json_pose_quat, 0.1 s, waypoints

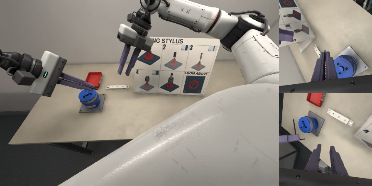R 465 -149 191, -5 50 -86, -18 -86 -49, 26. L 478 8 165, 1 -59 -80, -43 72 -54, 3. Base. Head -30 53. Camera 134 -37 489, 52 -30 -80, -50 -86 0
{"right": {"position": [0.465, -0.149, 0.191], "rotation": [0.257, -0.962, 0.080, 0.048], "gripper": 0.026}, "left": {"position": [0.478, 0.008, 0.165], "rotation": [0.064, 0.209, -0.926, 0.306], "gripper": 0.003}, "base": [0.000, 0.000, 0.000], "head": [-0.527, 0.926]}

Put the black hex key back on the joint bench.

{"right": {"position": [0.489, -0.096, 0.201], "rotation": [0.318, -0.947, 0.035, 0.044]}, "left": {"position": [0.469, 0.002, 0.167], "rotation": [0.025, 0.075, -0.931, 0.357], "gripper": 0.000}, "head": [-0.515, 0.915]}
